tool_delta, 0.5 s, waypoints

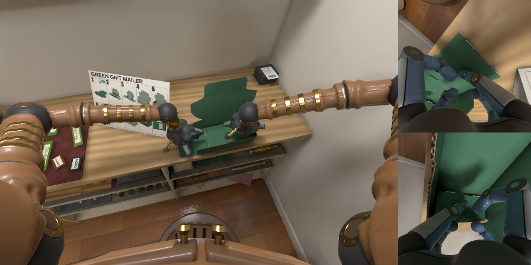R 233 769 522, 15 91 38, 9 -40 91, 15, tips 0 0 179, 35 0 133, 0 34 132, -35 0 132. L -60 809 451, 23 97 7, -94 24 -26, 6, tips 0 -8 174, 34 0 132, 0 -34 133, -34 0 132. Base. Head 1 57. Camera 823, 0 84 54, 100 0 0

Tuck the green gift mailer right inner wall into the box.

R489505508500500501503t500497499i500499500m500500500r502500500 L500506511500500500517t500517509i500500500m500499501r500500500 B500500500
